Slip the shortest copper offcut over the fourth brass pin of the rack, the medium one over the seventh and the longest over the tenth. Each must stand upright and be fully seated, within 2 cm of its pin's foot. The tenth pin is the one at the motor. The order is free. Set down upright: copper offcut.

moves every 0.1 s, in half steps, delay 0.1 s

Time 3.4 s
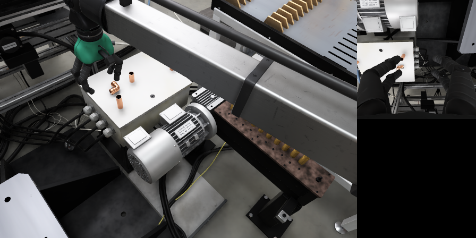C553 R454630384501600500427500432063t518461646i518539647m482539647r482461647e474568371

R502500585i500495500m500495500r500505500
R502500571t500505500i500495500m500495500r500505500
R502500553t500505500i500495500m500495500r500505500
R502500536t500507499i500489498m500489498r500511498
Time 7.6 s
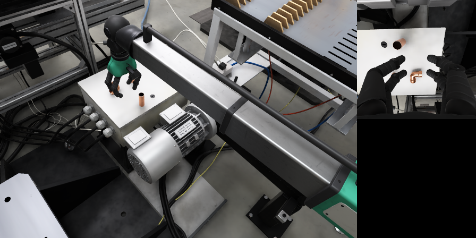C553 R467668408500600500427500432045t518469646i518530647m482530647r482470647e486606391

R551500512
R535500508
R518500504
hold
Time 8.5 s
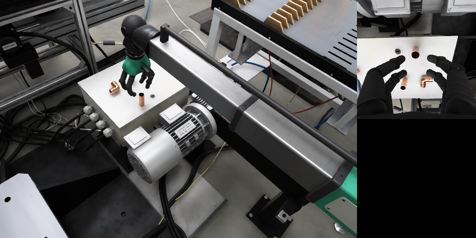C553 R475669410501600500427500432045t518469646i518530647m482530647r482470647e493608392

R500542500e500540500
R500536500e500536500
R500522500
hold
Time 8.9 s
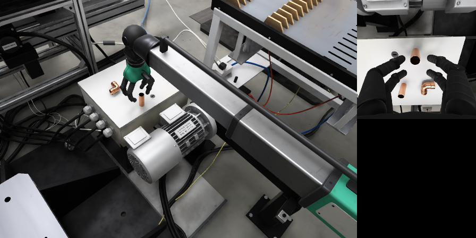C553 R475677410501600500427500432045t518469646i518530647m482530647r482470647e493616392

hold
hold
hold
R500500502t500504500i500496500m500496500r500504500
R502500504i500494499m500494499r500506499
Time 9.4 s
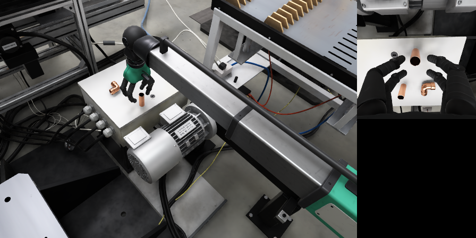C553 R475677410501600500427500432044t518470646i518530647m482530647r482470647e493615392

Rt500513496i500480494m500480494r500520494
Rt500505500i500495500m500495500r500505500
Rt500503501i500498501m500498501r500502501
Rt500504500i500494499m500494499r500506499
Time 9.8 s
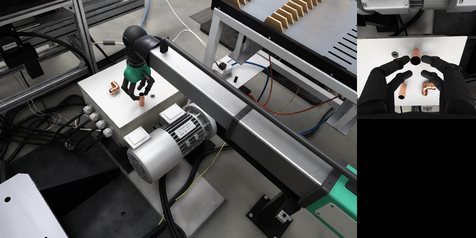C553 R475677411501600500427500432026t518478646i518520646m482520646r482480646e493615393

Rt500517494i500476490m500476490r500524490
Rt500503499i500496499m500496499r500504499
Rt500510497i500487496m500490497r500510497
Rt500520491i500474487m500483491r500517491
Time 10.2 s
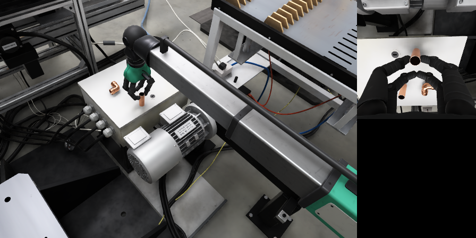C553 R475677411501600500427500432018t518482645i518515645m482509642r482491642e493615393

Rt500523489i500470484m500477487r500523487
Rt500521491i500472486m500482491r500518491
Rt500518493i500476489m500486494r500514494
Rt500515495i500479492m500489496r500511496
Rt500512496i500482493m500493497r500507497
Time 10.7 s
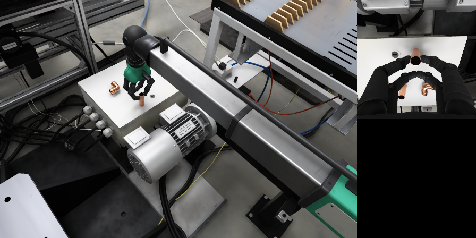C553 R475677411501600500427500432016t518484645i518515645m482505642r482495642e493615393

Rt500509497i500487495m500497499r500503499
Rt500505499i500492498m500502501r500498501
R500492500t500503499i500495499m500505502r500495502e500492500
R500476500t500502499i500497499m500506502r500494502e500476500
R500460500t500502499i500498499m500506502r500494502e500462500
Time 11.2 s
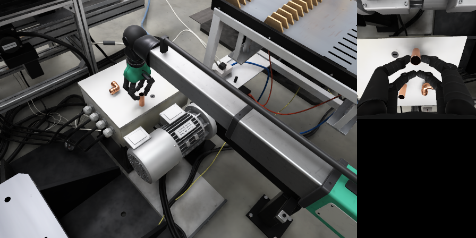C553 R475676411501600500427500432018t518482646i518516646m482509644r482491644e493613393

R500450500t500501499m500505501r500495501e500456500
R500442500t500501500i500499500m500504501r500496501e500456500
R500444500i500497499m500501500r500499500e500458500
R500444500t500504499i500494498m500497499r500503499e500458500
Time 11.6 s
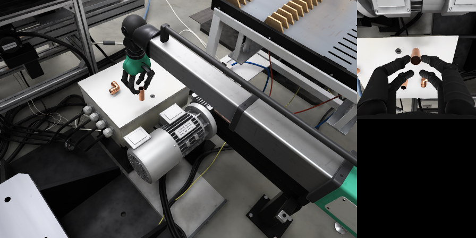C553 R475666411501600500427500432019t518481646i518517646m482514645r482486645e493603393

R500444500t500507498i500490497m500493498r500507498e500458500
R500448500i500491497m500494498r500506498e500458500
R500458500i500492498m500497499r500503499e500458500
R500476500t500504499i500496499m500502501r500498501
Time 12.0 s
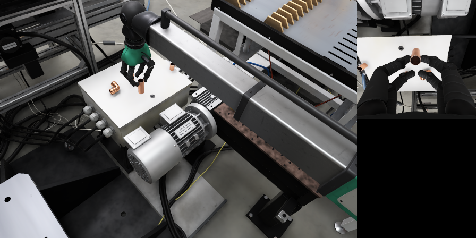C553 R475656411501600500427500432017t518482646i518515646m482509644r482491644e493593393

Rt500503499i500497499m500504502r500496502
Rt500502499i500497499m500505502r500495502
Rt500501499i500498499
Rt500501500m500503501r500497501
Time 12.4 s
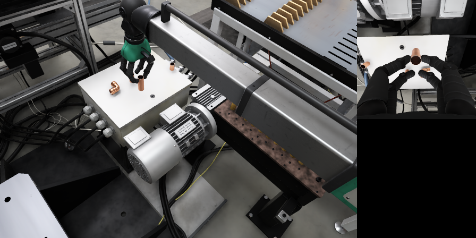C553 R475654411501600500427500432018t518482646i518516646m482513645r482487645e493593393

Ri500498500
R510500501
R522500501
R538500499i500498499m500501500r500499500
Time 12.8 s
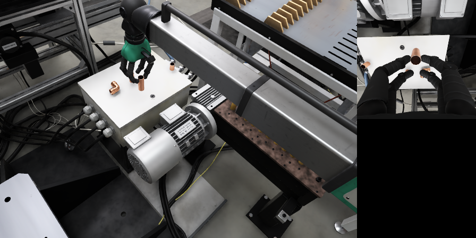C553 R477654411501600500427500432019t518482647i518517647m482515646r482485646e496593393

R553500496i500499499
R569500496
R581500496
R591500497
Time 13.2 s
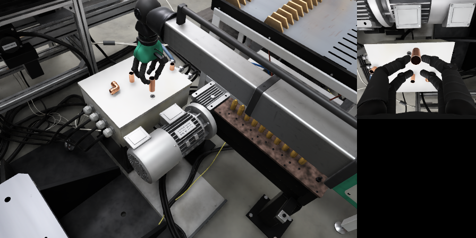C553 R490654411500600500427500432019t518482647i518517646m482515646r482485646e510593391

R591500497
R591500497t500501500
R589500497
R591500497
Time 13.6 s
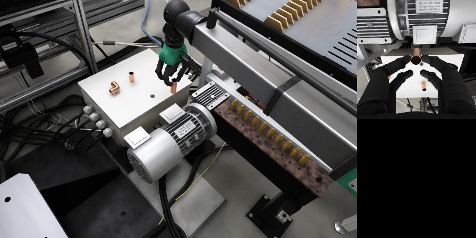C553 R511654410500600500427500432020t518482647i518517646m482515646r482485646e529593389

R589500497i500499500m500501500r500499500
R589500497
R591500499
R591500499
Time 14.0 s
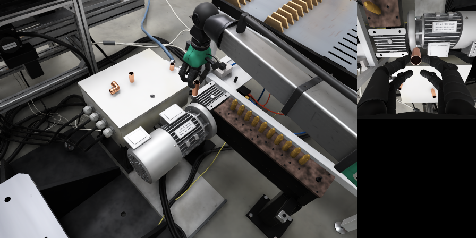C553 R531654409500600500427500432020t518482647i518518647m482516646r482484646e547593388

R591500499
R591500497
R591500497
R581500498
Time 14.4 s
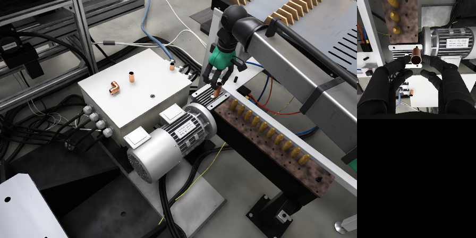C553 R551654409500600500427500432020t518482647i518518647m482516646r482484646e566593386

R567500498
R551500498
R536500498
R520500498
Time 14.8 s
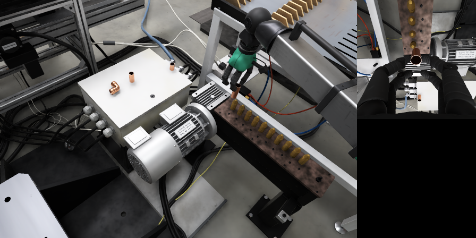C553 R565654409500600500427500432020t518482647i518518647m482516646r482484646e577593385

hold
hold
hold
R500500500
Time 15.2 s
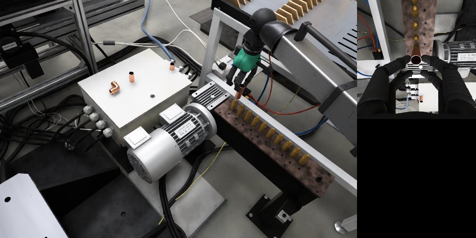C553 R567654408500600500427500432020t518482647i518518647m482516646r482484646e577593385

R500502500
R500512500e500514500
R500530500e500528500
R500544500e500540500
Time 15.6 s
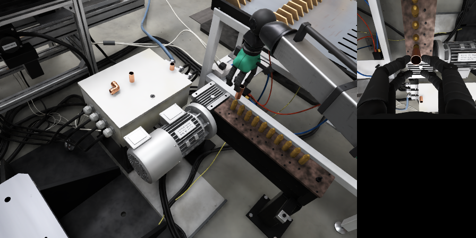C553 R567656408501600500427500432020t518482647i518518647m482516646r482484646e577596385

R500546500e500544500
R500538500e500538500
R500524500
hold
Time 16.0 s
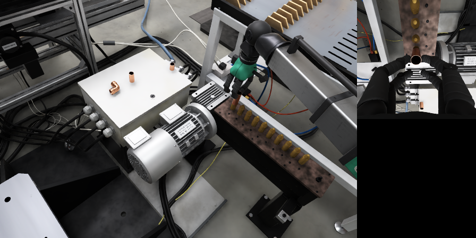C553 R567665408501600500427500432020t518482647i518518647m482516646r482484646e577604385

hold
hold
hold
hold
R500508500e500510500
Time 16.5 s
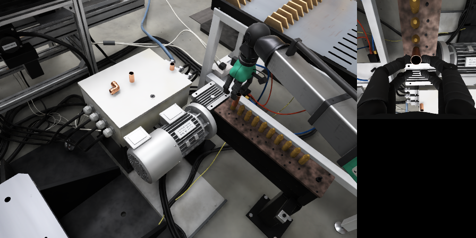C553 R567665408501600500427500432020t518482647i518518647m482516646r482484646e577604385

R500522500e500522500
R500532500e500532500
R500528500e500528500
R500514500
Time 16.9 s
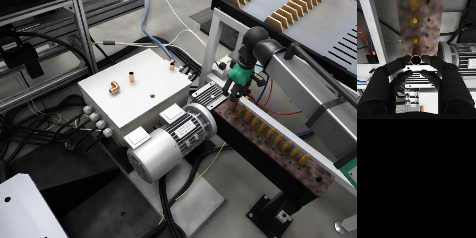C553 R567670408501600500427500432020t518482647i518518647m482516646r482484646e577609385

hold
hold
hold
Rt500500499i500499500
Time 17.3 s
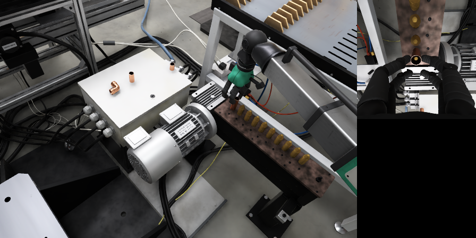C553 R567671408501600500427500432020t518482647i518518647m482516646r482484646e577610385

Rt500499500i500501500m500501500r500499500
Rt500498500i500502500m500503500r500497500
Rt500496500i500504500m500504500r500496500
Rt500493500i500507500m500507500r500493500
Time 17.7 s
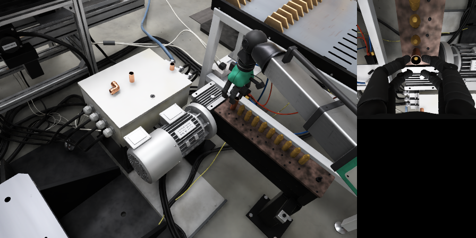C553 R567671408501600500427500432022t518480647i518519647m482518646r482482646e577610385

Rt500490500i500511500m500511501r500489501
hold
hold
Rm500503500r500497500
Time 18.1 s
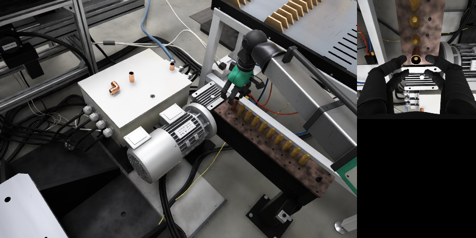C553 R567671408501600500427500432042t518470647i518529647m482528647r482472647e577610385

hold
hold
R500498500
R500490500e500490500
R500476500e500476500
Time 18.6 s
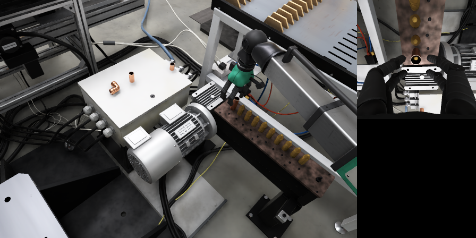C553 R567670408501600500427500432044t518470647i518530647m482530647r482470647e577609385

R500466500e500466500
R500466500e500466500
R500480500
hold
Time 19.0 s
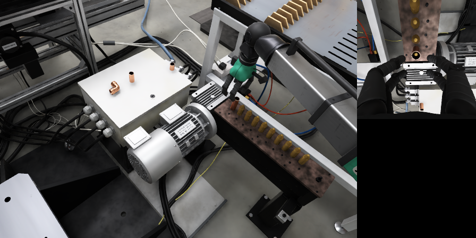C553 R567664408501600500427500432044t518470647i518530647m482530647r482470647e577602385

hold
hold
hold
R487500505
R471500511502500502500
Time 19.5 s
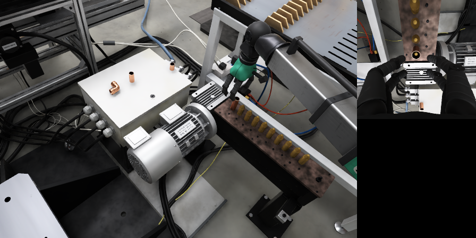C553 R566664409501600500427500432044t518470647i518530647m482530647r482470647e576603386

R456500515
R443500519504500502500
R424500525505500505500
R412500530505500505500
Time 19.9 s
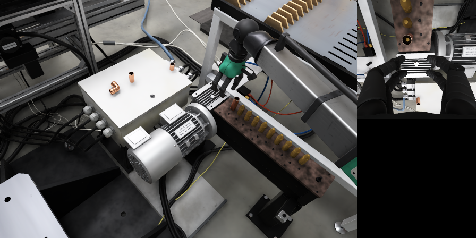C553 R553664413498600503427501432044t518470647i518530647m482530647r482470647e566603389

R406500531503500504500
R408500531505500505500
R408500531505500505500
R410500531505500505500
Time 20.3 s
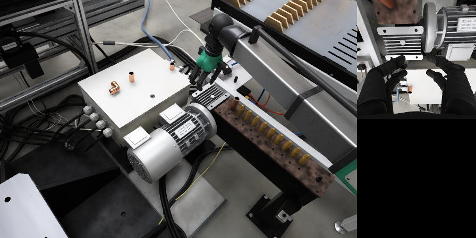C553 R532664420495600506427501432044t518470647i518530647m482530647r482470647e548603394

R408498531505500507500
R410498529505500507500
R410498531505500505500
R409498533505500505500
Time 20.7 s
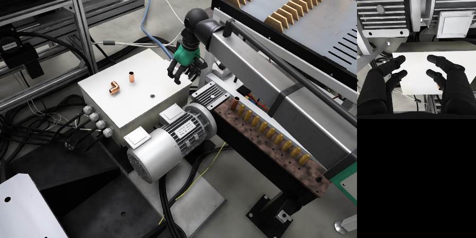C553 R511663427491599510427501432044t518470647i518530647m482530647r482470647e531603400

R408498531505500505500
R408496529505500507500
R408496529505500507500
R408496529505500505500
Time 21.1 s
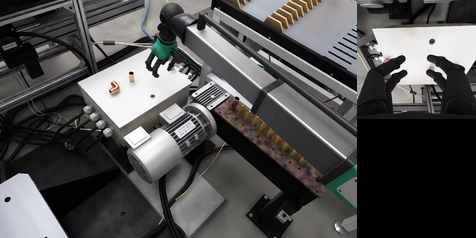C553 R490663434487598514427500432044t518470647i518530647m482530647r482470647e514603405

R408496529505500505500
R410496527503500504500
R422496527503500504500
R435498522503500504500
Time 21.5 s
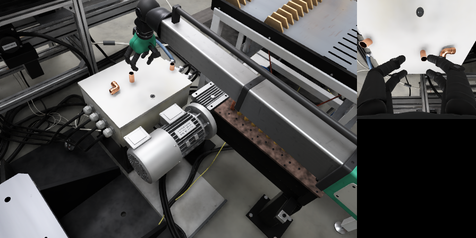C553 R471662440485597517427500432044t518470647i518530647m482530647r482470647e497602410

R454498517504500502500
R466498512
R481498506502500502500
hold
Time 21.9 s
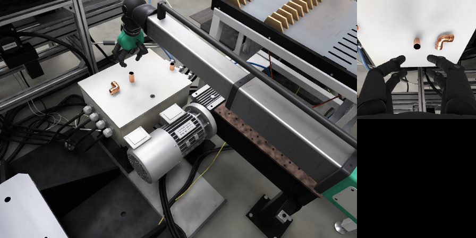C553 R463662443483597519426501432044t518470647i518530647m482530647r482470647e490603412

hold
hold
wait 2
R500504500
R500516500e500516500
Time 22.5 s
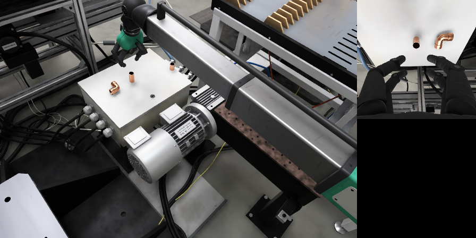C553 R463662443483597519427500432044t518470647i518530647m482530647r482470647e490603412

R500534500e500532502
R500548500e500542502
R500554500e498544504
R500554500e498542504
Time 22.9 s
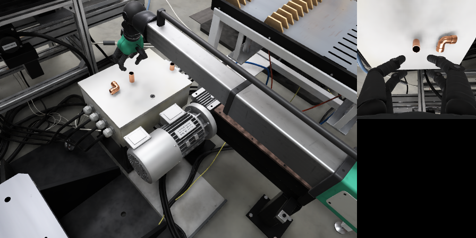C553 R463670443483597519427500432044t518470647i518530647m482530647r482470647e490612412

R500552500e500542502
R500542500e502542498
R500526500
hold
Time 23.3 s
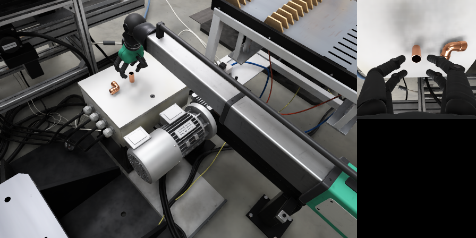C553 R463679443483597519427500432044t518470647i518530647m482530647r482470647e490620412

hold
R500498500
hold
Rt500503500i500498500m500498500r500502500
Rt500511500i500489500m500489500r500511500
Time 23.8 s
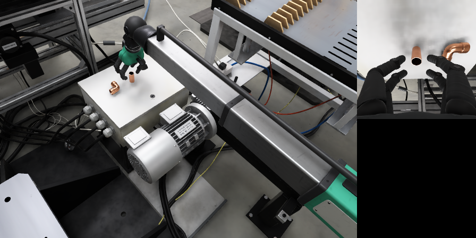C553 R463679443483597519427500432044t518470647i518530647m482530647r482470647e490620412

Rt500505498i500493498m500493498r500507498
Rt500502500i500498500m500499500r500501500
Rt500505500i500495500m500495500r500505500
Rt500503501i500497501m500497501r500503501
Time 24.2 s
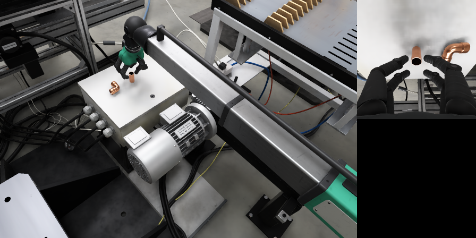C553 R463679443483597519427500432031t518477647i518524646m482524646r482476646e490620412

Rt500505500i500495500m500495500r500505500
Rt500507498i500490497m500490497r500510497
Rt500501500i500499500m500499500r500501500
Rt500500501i500500501m500500501r500500501
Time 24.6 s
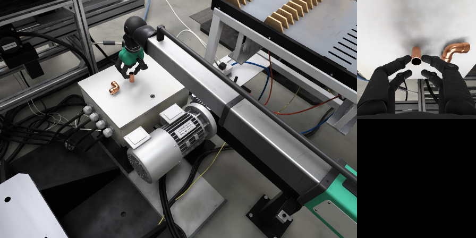C553 R463679443483597519427500432019t518483646i518517646m482515645r482485645e490620412

Rt500499500m500503501r500497501
hold
Ri500499500
hold
R500494500e500492500
R500480500e500480500
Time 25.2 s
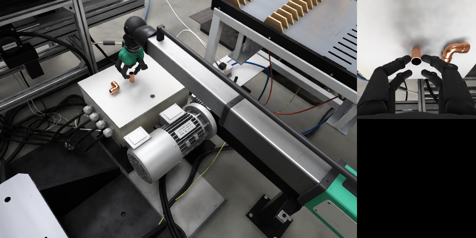C553 R463679443483597519427500432021t518482646i518518647m482518646r482482646e490620412

R500464500e500466500
R500452500e502458498
R500444500e504456497
R500444500e504458497
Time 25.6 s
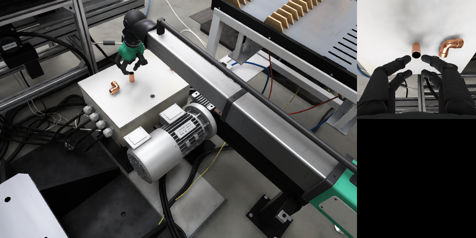C553 R463671443482596520427500432021t518482646i518518647m482518646r482482646e491611412

R500446500e502458498
R500446500e502458500
R500452500e500458502
R500464500e495462505
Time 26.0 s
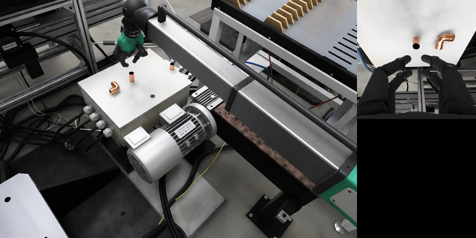C553 R463661443482596520427500432020t518482646i518518647m482518646r482482646e491601412

hold
hold
Rt500499500i500501499m500501500r500499500
Rt500491500i500509499m500509500r500491500
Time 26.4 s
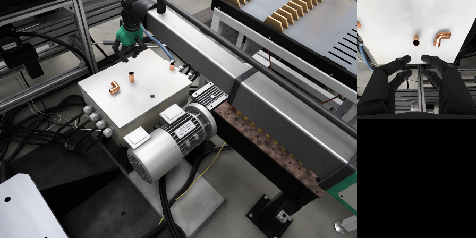C553 R463658443483597519427500432020t518482646i518518647m482518646r482482646e490598412

hold
hold
Rt500498500
hold
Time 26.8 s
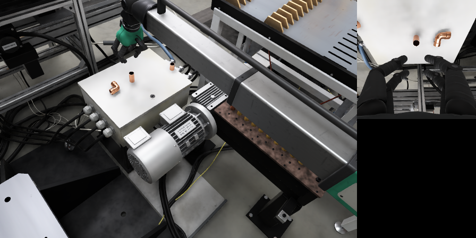C553 R463658443483597519427500432038t518473646i518527646m482527646r482473646e490598412

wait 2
R500510500e500510502
R500526500e500526502
R500542500e500538502
R500552500e498544504
